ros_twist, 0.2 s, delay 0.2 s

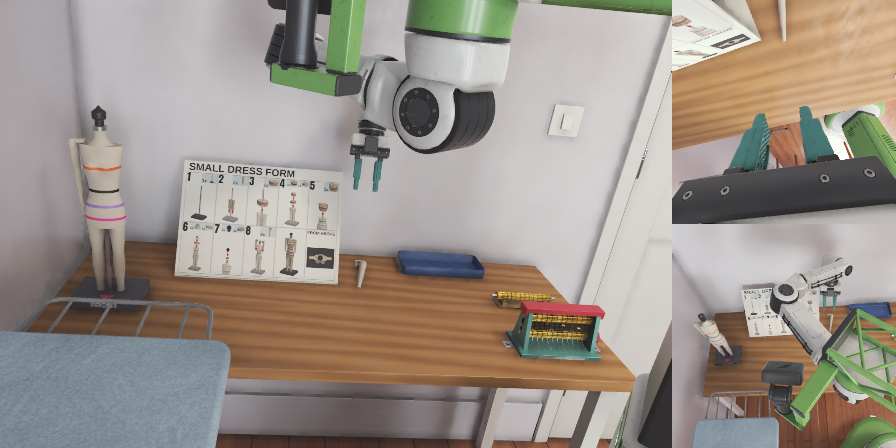R 641 -372 281, -19 30 -94, -85 -53 0, 36. Base. Camera 48 711 683, 48 -79 -38, -82 -56 10

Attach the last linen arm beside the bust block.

twist: {linear: {x: -0.003, y: -0.050, z: -0.257}, angular: {x: 0.03, y: 0.02, z: -0.15}}
gripper: {position: 0.036}
cmd_vel: {linear: {x: 0.000, y: 0.000}, angular: {z: 0.00}}
